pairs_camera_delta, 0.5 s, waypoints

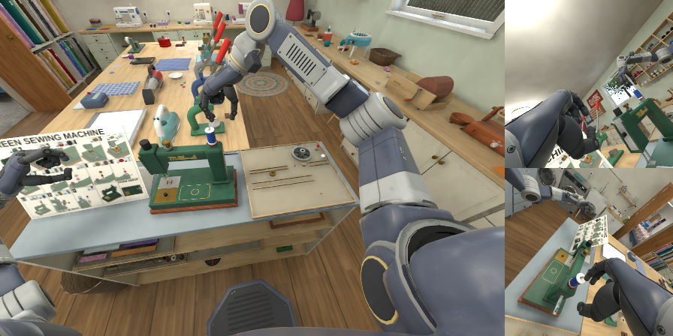R -90 -152 492, -2 63 77, -100 0 -3, 43, tips 15 18 125, 24 75 126, 6 76 126, -10 40 66, -22 40 59. L -501 -13 469, 68 -20 70, -29 81 51, 12, tips 17 -28 106, 17 -66 108, 6 -43 74, -10 -40 66, -21 -39 59. Base. Head -11 50. Camera 624, 0 -64 -77

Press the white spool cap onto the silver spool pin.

R: position x=+0 y=+0 z=+0 thumb thumb_x=+0 thumb_y=+0 thumb_z=+0 index index_x=+0 index_y=+0 index_z=+0 middle middle_x=+0 middle_y=-1 middle_z=+0 ring ring_x=+0 ring_y=+0 ring_z=+0 little little_x=+0 little_y=+0 little_z=+0 | L: position x=-36 y=+5 z=-5 rotation rx=-0.1 ry=-0.1 rz=+0.1 thumb thumb_x=+0 thumb_y=+0 thumb_z=+0 index index_x=+0 index_y=+0 index_z=+0 middle middle_x=+0 middle_y=-1 middle_z=-1 ring ring_x=+0 ring_y=+0 ring_z=+0 little little_x=+0 little_y=+0 little_z=-1 | base forward=+0 left=-34 turn_left=+0.0
